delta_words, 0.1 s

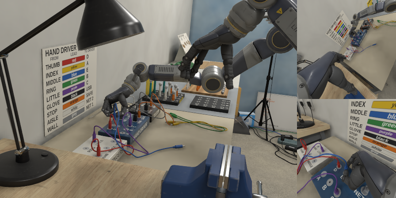R -109 431 1177, 8 83 -56, -99 0 -14, 1, tips 18 35 106, 18 57 108, 6 45 62, -10 43 56, -22 42 51. L 160 161 763, -5 100 -2, 70 2 -72, 96, tips 15 12 123, 21 -106 124, 4 -106 125, -13 -107 122, -28 -104 102. Base. Camera 500, 2 28 96, 100 -6 0

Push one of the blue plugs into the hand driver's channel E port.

R down 2 away 1 tipaway 0 close 1t500505498i501495498m500499501r500500500l500500500 L right 0 B500500500
